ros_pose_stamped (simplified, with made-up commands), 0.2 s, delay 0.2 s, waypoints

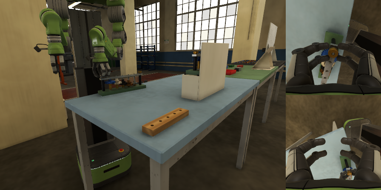R 422 -268 1021, 0 1 -100, -99 12 0, 35, tips 18 -26 130, 18 25 131, -18 25 131, -18 -25 131. L 364 -42 968, 1 0 -100, -95 -30 -1, 18, tips 19 17 131, 18 -17 131, -18 -17 131, -18 17 131. Base. Camera 1320 -308 1118, -83 48 -27, 51 86 -3
right_pose: {position: {x: 0.4222, y: -0.2678, z: 1.0210}, orientation: {x: -0.663, y: 0.749, z: 0.004, w: 0.002}}
right_gripper: {position: 0.0350}
right_thumb: {thumb_x: 0.0180, thumb_y: -0.0256, thumb_z: 0.1302}
right_index: {index_x: 0.0184, index_y: 0.0254, index_z: 0.1306}
right_middle: {middle_x: -0.0184, middle_y: 0.0254, middle_z: 0.1307}
right_ring: {ring_x: -0.0184, ring_y: -0.0252, ring_z: 0.1308}
left_pose: {position: {x: 0.3641, y: -0.0420, z: 0.9679}, orientation: {x: -0.806, y: 0.592, z: -0.001, w: 0.003}}
left_gripper: {position: 0.0184}
left_thumb: {thumb_x: 0.0185, thumb_y: 0.0173, thumb_z: 0.1308}
left_index: {index_x: 0.0184, index_y: -0.0171, index_z: 0.1307}
left_middle: {middle_x: -0.0184, middle_y: -0.0170, middle_z: 0.1307}
left_ring: {ring_x: -0.0184, ring_y: 0.0168, ring_z: 0.1307}
base: {forward: 0.0000, left: 0.0000, turn_left: 0.000}

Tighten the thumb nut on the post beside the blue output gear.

right_pose: {position: {x: 0.4215, y: -0.2675, z: 1.0214}, orientation: {x: -0.663, y: 0.749, z: 0.003, w: 0.001}}
right_gripper: {position: 0.0343}
right_index: {index_x: 0.0184, index_y: 0.0250, index_z: 0.1304}
right_middle: {middle_x: -0.0184, middle_y: 0.0255, middle_z: 0.1307}
right_ring: {ring_x: -0.0184, ring_y: -0.0253, ring_z: 0.1307}
left_pose: {position: {x: 0.3642, y: -0.0411, z: 0.9669}, orientation: {x: -0.804, y: 0.594, z: -0.001, w: 0.003}}
left_gripper: {position: 0.0079}
left_thumb: {thumb_x: 0.0185, thumb_y: 0.0113, thumb_z: 0.1308}
left_index: {index_x: 0.0184, index_y: -0.0119, index_z: 0.1307}
left_middle: {middle_x: -0.0184, middle_y: -0.0119, middle_z: 0.1307}
left_ring: {ring_x: -0.0184, ring_y: 0.0117, ring_z: 0.1307}
base: {forward: 0.0003, left: 0.0002, turn_left: 0.000}
